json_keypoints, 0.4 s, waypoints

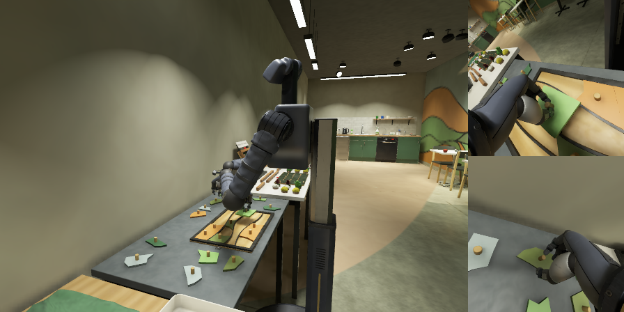R 568 -338 871, -1 1 -100, 90 -43 -1, 19, tips 15 23 125, 15 70 126, 6 43 74, -10 40 66, -21 39 60. L 281 -100 880, -6 2 -100, 62 79 -2, 3, tips 15 -33 124, 16 -57 126, 6 -45 64, -10 -41 58, -22 -41 53. Base. Camera -122 1166 1354, 35 -93 -14, -94 -35 0
{"right": {"points": [569.8, -339.0, 990.6, 550.8, -329.8, 870.9, 585.8, -346.3, 870.3], "thumb": [15.2, 23.2, 125.0], "index": [15.3, 70.4, 125.6], "middle": [6.0, 43.5, 74.1], "ring": [-10.0, 40.2, 65.9], "little": [-21.2, 39.4, 59.5]}, "left": {"points": [287.4, -102.0, 999.3, 288.0, -91.0, 879.3, 273.6, -109.4, 879.8], "thumb": [15.2, -32.5, 124.5], "index": [16.1, -56.6, 126.2], "middle": [6.4, -45.0, 64.1], "ring": [-10.2, -41.1, 57.9], "little": [-21.6, -40.7, 52.9]}, "base": [0.0, 0.0, 0.000]}

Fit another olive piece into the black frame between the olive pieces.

{"right": {"points": [586.3, -361.3, 972.6, 568.8, -351.8, 852.7, 602.5, -371.1, 852.5], "thumb": [15.4, 22.3, 125.0], "index": [15.3, 69.4, 125.6], "middle": [6.0, 43.3, 73.6], "ring": [-10.1, 40.2, 65.5], "little": [-20.8, 39.5, 59.7]}, "left": {"points": [280.6, -132.8, 971.1, 278.6, -124.8, 851.0, 263.9, -138.3, 852.0], "thumb": [15.8, -40.8, 122.1], "index": [17.0, -48.1, 123.8], "middle": [6.3, -45.0, 63.9], "ring": [-10.5, -41.3, 57.5], "little": [-21.2, -40.7, 52.9]}, "base": [-0.1, 0.0, 0.000]}
